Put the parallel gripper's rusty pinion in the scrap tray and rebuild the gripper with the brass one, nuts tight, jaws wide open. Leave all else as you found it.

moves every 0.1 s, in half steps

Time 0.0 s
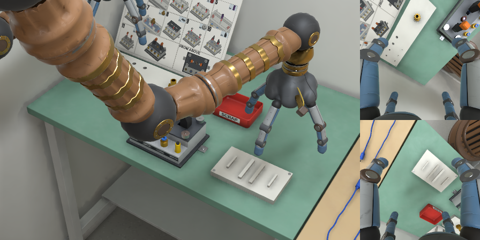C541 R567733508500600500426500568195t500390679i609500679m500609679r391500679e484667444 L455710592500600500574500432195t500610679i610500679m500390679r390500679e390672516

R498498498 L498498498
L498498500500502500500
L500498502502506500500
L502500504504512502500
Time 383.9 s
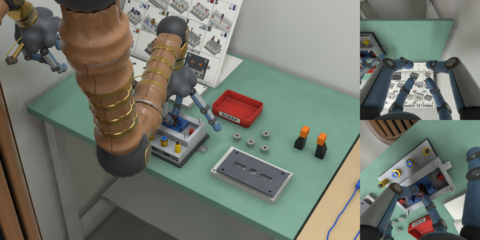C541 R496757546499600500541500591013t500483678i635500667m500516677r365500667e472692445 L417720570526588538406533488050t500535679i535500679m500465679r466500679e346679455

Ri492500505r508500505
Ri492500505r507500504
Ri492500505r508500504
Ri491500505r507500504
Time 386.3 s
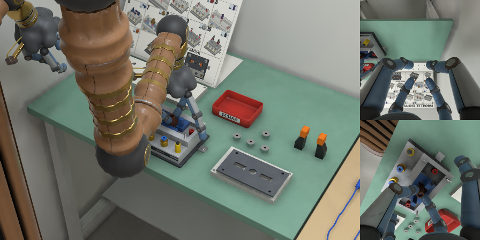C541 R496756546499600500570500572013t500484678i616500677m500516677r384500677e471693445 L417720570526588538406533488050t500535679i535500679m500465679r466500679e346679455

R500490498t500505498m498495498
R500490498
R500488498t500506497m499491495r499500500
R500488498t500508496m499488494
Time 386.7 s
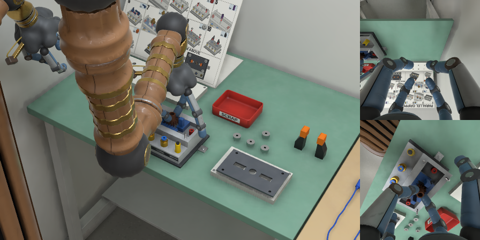C541 R496754546499600500570500572014t500483678i616500677m500517678r385500677e472692445 L417720570526588538406533488050t500535679i535500679m500465679r466500679e346679455

R500488496t500509494m499486492
R498490496t500510494m500485491
R498490498t500511493m500483490
R500490498t500512493m500482489
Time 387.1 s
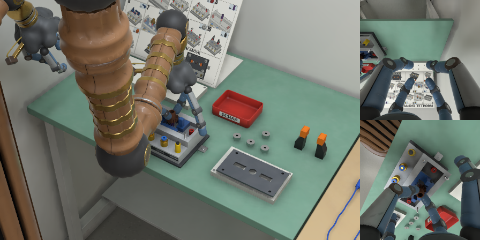C541 R496752546499600501570500572013t500484678i616500677m500516678r384500677e472692445 L417720570526588538406533488050t500535679i535500679m500465679r466500679e346679455

R500488498
R500490498
R498490500
R498488500
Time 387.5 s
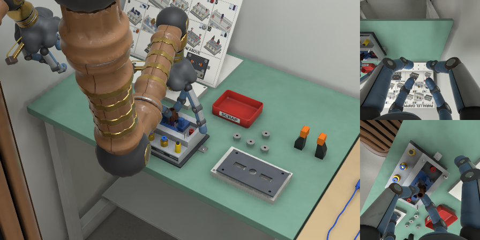C541 R496750546499600500570500572012t500484677i616500677m500516678r384500677e472692445 L417720570526588538406533488050t500535679i535500679m500465679r466500679e346679455

R498488498
R500488498
R500488498
R500486498
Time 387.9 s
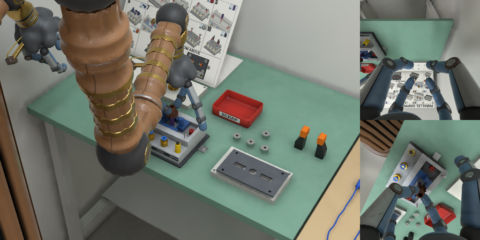C541 R496748546499600501570500572012t500484677i616500677m500516678r384500677e472692446 L417720570526588538406533488050t500535679i535500679m500465679r466500679e346679455

R498486498
R500488498
R500488498
hold
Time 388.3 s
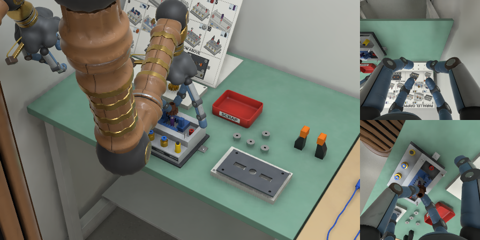C541 R496745546499600501570500572012t500484677i616500677m500516678r384500677e472692446 L417720570526588538406533488050t500535679i535500679m500465679r466500679e346679455

hold
hold
R508496503500498500500
R519496508
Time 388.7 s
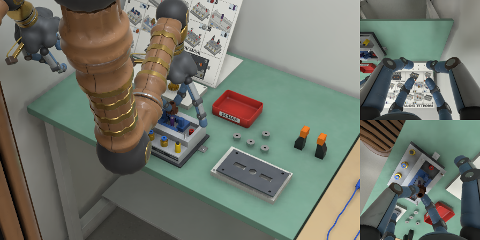C541 R496745547499600500569500572012t500484677i616500677m500516678r384500677e472692447 L417720570526588538406533488050t500535679i535500679m500465679r466500679e346679455

R537494513500498500500
R550492519500496500500
R562492524500494500500
R567494530502492498500e514486545
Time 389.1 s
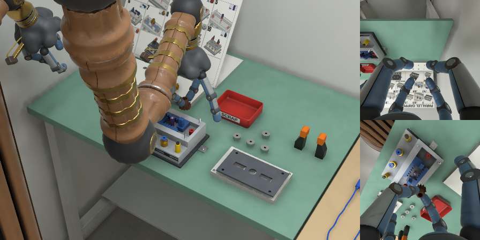C541 R507744551499600500567501574012t500484677i616500677m500516678r384500677e475690454 L417720570526588538406533488050t500535679i535500679m500465679r466500679e346679455

R569500533502494498500
R567504532500494498500
R567504532500494498500
R565504532502492500500
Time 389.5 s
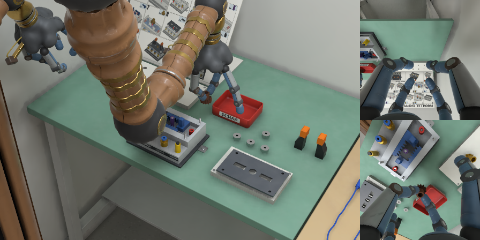C541 R522745559499600500563501578012t500484677i616500677m500516678r384500677e480686465 L417720570526588538406533488050t500535679i535500679m500465679r466500679e346679455

R567504532502492500500
R569506535502494498500
R569508535502494498500
R564512530502494498500
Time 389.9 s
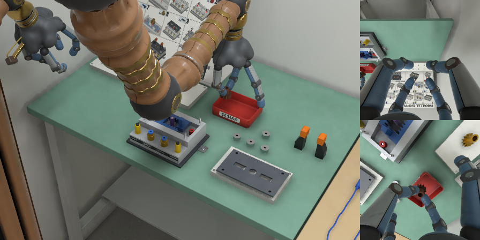C541 R537747567499600500559501581012t500484677i616500677m500516678r384500677e488679475 L417720570526588538406533488050t500535679i535500679m500465679r466500679e345678455

R550530525500494498500
R535550517
R517558510502498498500
R504554502
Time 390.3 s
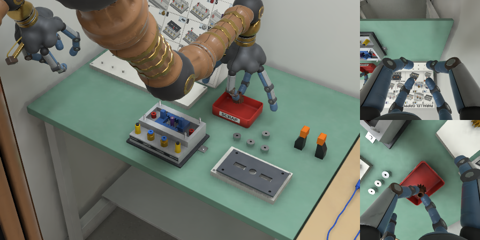C541 R545756571499600499556501583012t500484677i616500677m500516678r384500677e494673482 L417720570526588538406533488050t500535679i535500679m500465679r466500679e345678455

R498540496
R496526496
hold
R498502498
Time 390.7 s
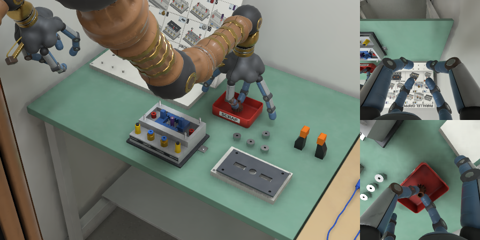C541 R545764571499600500556500583012t500484677i616500677m500516678r384500677e495673483 L417720570526588538406533488050t500535679i535500679m500465679r466500679e345678455

hold
hold
hold
R500500498
R500502498
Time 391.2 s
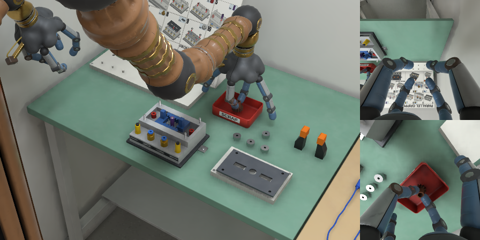C541 R545764572499600500556500583012t500484677i616500677m500516678r384500677e495673483 L417720570526588538406533488050t500535679i535500679m500465679r466500679e345678455

R500502496
R498502496
R498504498
R498504498
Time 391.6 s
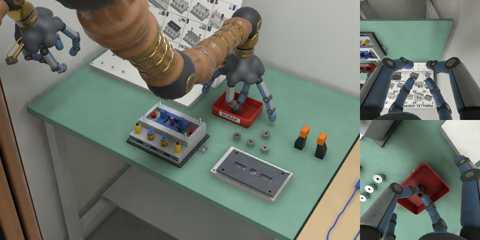C541 R545766571499600500556500583012t500484677i616500677m500516678r384500677e495673483 L417720570526588538406533488050t500535679i535500679m500465679r466500679e345678455

R500502498
R500502498
R500502498
R500504498
